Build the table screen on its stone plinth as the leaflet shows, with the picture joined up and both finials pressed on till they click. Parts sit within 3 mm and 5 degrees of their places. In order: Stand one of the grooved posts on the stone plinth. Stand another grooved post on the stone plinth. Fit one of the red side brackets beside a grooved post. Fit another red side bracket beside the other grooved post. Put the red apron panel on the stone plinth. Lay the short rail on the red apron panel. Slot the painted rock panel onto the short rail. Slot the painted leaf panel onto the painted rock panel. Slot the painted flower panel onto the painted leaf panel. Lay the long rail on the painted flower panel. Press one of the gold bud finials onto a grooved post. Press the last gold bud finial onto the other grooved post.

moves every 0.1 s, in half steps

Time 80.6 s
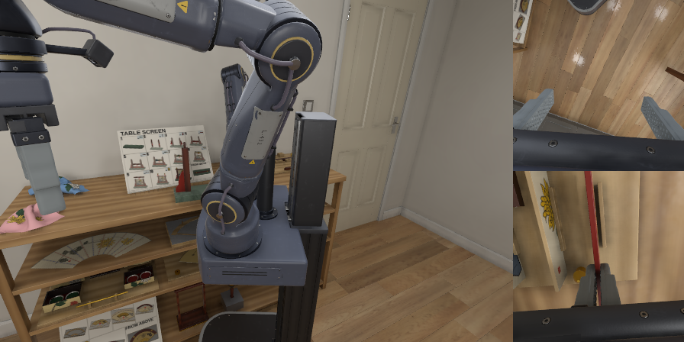C521 R501620592499600502544502410005e476506541 L439535318500600500571500429110e509491349

hold
hold
B495498500
B486494501
B474488501
R506500501 B464484501
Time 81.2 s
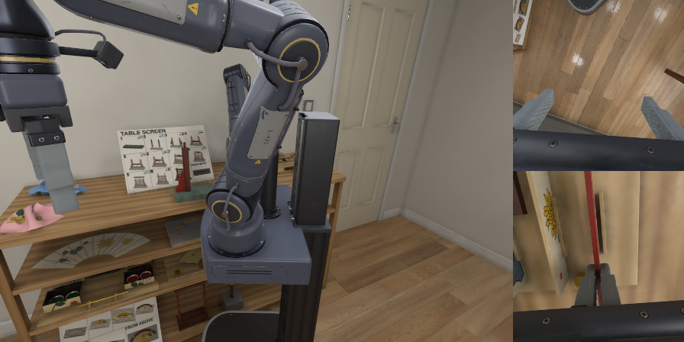C521 R505619594500600502544502410005e481506543 L443536320501600500571500430110e514491351

B455480501
B449477502
B442474502
B438472502
B436471501
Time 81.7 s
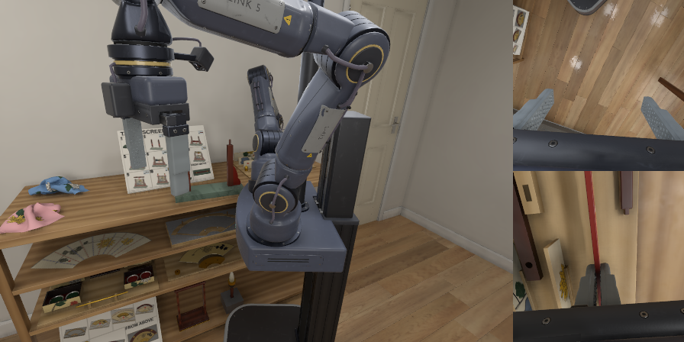C521 R531620606500600502545502411005e507506555 L471535332500600500571500430110e541491363

B435471502
B438472502
B439473502
B447476501
B452479501
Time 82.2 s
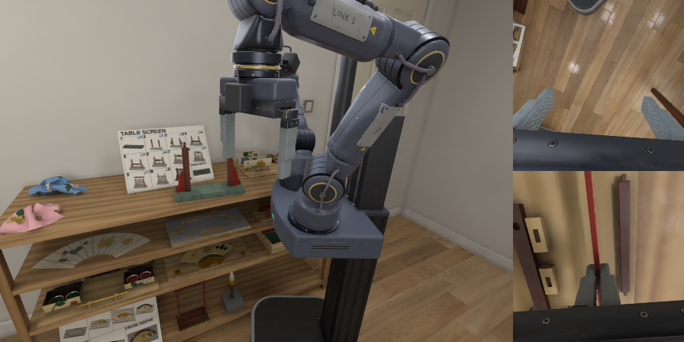C521 R561620621499600502545502411005e538506569 L503535346500600500572500430110e573491378

B462483501
R496498499500500498500 B471487501
B483492501
R495498497
hold
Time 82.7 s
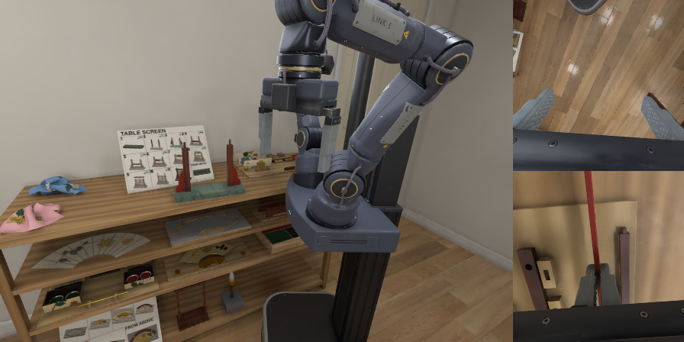C521 R574620627500600501546501411005e550506575 L517535352500600500572500431110e586491384

hold
hold
hold
R479500485
R450502470500502500500
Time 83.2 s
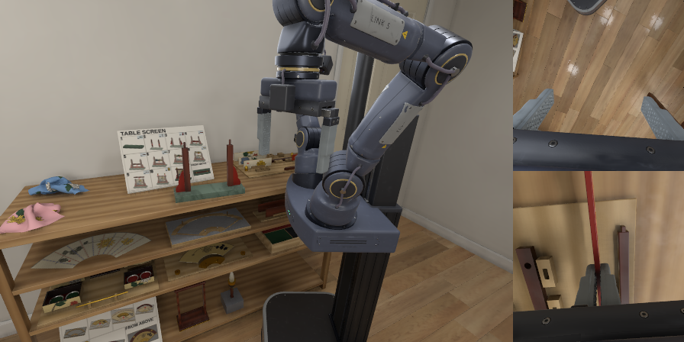C521 R572620626500600501545501411005e549506575 L516535352500600500572500431110e585491384

R421500457502502498500
R405500448501502494500
R401498445503504491500
R402494442505504491500
R404486440504502489500
